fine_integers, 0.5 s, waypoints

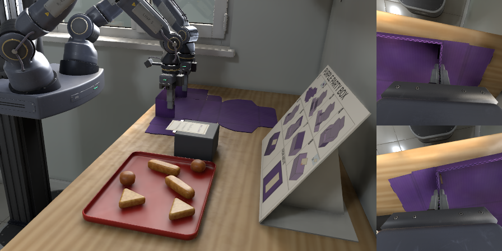R 516 -12 56, 2 1 -100, 6 100 1, 2. L 507 237 53, -1 1 -100, -9 100 1, 2. Base. Camera 817 -1092 437, -19 90 -38, 97 23 5
51571,-1249,5599,888,31185,146,175,50694,23666,5350,1349,-31264,-167,204,0,0,0

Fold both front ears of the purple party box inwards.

49104,3458,5237,-12888,27384,814,0,48542,18691,5498,-13481,-29575,886,3,-1,-10,2
